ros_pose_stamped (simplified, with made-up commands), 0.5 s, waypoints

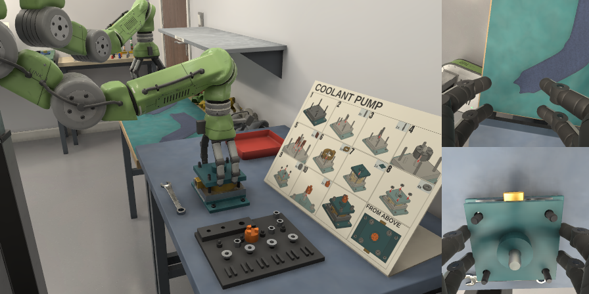R 481 -54 72, 0 0 -100, 20 -98 0, 97, tips 18 -57 147, 18 56 147, -18 56 147, -18 -57 147. L 296 560 170, 0 0 -100, 92 39 0, 55, tips 19 35 146, 18 -36 146, -18 -35 147, -18 35 146. Base. Camera 369 -899 481, 13 92 -38, 99 -14 -1
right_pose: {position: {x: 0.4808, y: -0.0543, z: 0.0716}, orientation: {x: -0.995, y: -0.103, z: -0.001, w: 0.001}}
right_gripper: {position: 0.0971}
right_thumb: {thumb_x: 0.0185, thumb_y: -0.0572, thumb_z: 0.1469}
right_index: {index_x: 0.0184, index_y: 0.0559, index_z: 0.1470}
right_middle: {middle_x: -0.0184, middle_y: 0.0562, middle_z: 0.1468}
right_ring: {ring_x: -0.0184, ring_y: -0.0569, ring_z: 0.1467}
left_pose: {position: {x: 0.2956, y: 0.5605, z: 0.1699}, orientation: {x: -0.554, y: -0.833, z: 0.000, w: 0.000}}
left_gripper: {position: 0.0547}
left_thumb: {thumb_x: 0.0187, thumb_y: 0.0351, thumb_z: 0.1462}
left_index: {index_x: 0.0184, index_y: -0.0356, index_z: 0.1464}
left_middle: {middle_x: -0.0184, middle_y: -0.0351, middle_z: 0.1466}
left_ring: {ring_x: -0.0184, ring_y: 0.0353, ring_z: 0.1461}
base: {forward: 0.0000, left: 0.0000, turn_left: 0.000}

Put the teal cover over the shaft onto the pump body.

right_pose: {position: {x: 0.4806, y: -0.0543, z: 0.0700}, orientation: {x: -0.995, y: -0.102, z: -0.002, w: 0.000}}
right_gripper: {position: 0.1050}
right_thumb: {thumb_x: 0.0184, thumb_y: -0.0608, thumb_z: 0.1468}
right_index: {index_x: 0.0184, index_y: 0.0606, index_z: 0.1470}
right_middle: {middle_x: -0.0184, middle_y: 0.0609, middle_z: 0.1468}
right_ring: {ring_x: -0.0184, ring_y: -0.0613, ring_z: 0.1468}
left_pose: {position: {x: 0.2957, y: 0.5604, z: 0.1700}, orientation: {x: -0.554, y: -0.833, z: 0.000, w: 0.000}}
left_thumb: {thumb_x: 0.0187, thumb_y: 0.0349, thumb_z: 0.1462}
left_index: {index_x: 0.0184, index_y: -0.0362, index_z: 0.1463}
left_middle: {middle_x: -0.0184, middle_y: -0.0349, middle_z: 0.1466}
left_ring: {ring_x: -0.0184, ring_y: 0.0354, ring_z: 0.1462}
base: {forward: 0.0001, left: -0.0001, turn_left: 0.000}
